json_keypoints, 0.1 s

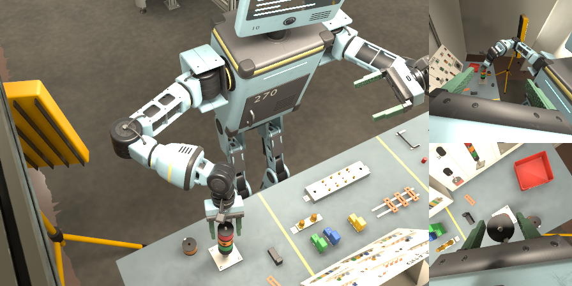R 457 -401 202, 36 -13 -92, -32 -95 0, 68. L 442 25 572, -25 -91 -34, -96 27 -1, 110. Base. Camera 918 -649 1376, -54 25 -80, 45 89 -2
{"right": {"points": [413.0, -386.1, 312.9, 471.0, -359.7, 202.2, 442.5, -442.5, 202.2]}, "left": {"points": [472.0, 133.4, 612.7, 379.7, 41.9, 571.0, 504.9, 7.2, 572.5]}, "base": [0.0, 0.0, 0.000]}

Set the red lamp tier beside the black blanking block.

{"right": {"points": [412.8, -386.0, 306.7, 472.5, -354.9, 196.1, 440.8, -447.2, 196.0]}, "left": {"points": [471.5, 133.6, 613.1, 379.2, 42.2, 571.3, 504.4, 7.4, 572.9]}, "base": [-0.2, -0.2, 0.000]}
